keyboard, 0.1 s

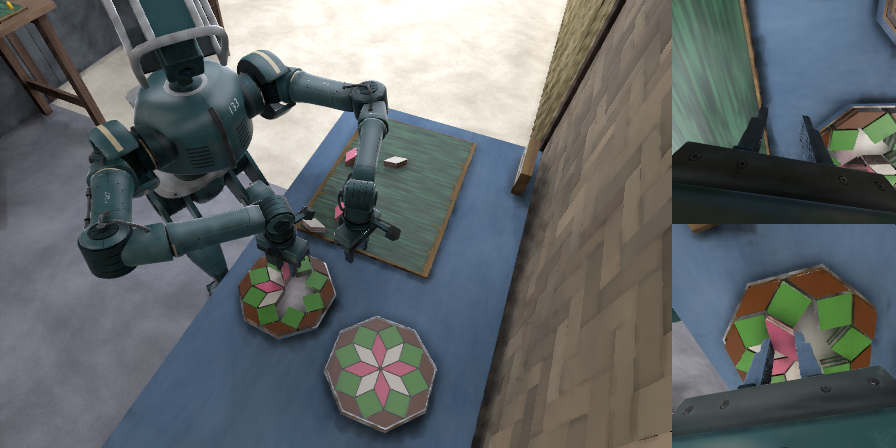R -120 844 500, 0 100 0, 88 0 -47, 28. L 48 838 541, 0 100 0, -67 0 -74, 41. Base. Camera 902, 0 80 60, 100 0 0

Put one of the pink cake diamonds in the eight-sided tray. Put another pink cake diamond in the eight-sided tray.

R> d1 f4 x6
